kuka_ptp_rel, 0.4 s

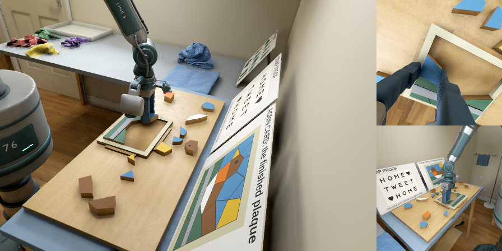R joints -45 41 112 -1 27 -157, 387 354 47, 0 0 -100, 39 -92 0, 41. Torso joints 255. Camera 887 -199 554, -41 71 -58, 83 55 9

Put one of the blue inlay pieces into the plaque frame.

PTP_REL {A1 -0.08, A2 0.03, A3 0.04, A4 0.00, A5 0.01, A6 0.08}
GRIP(55.5)
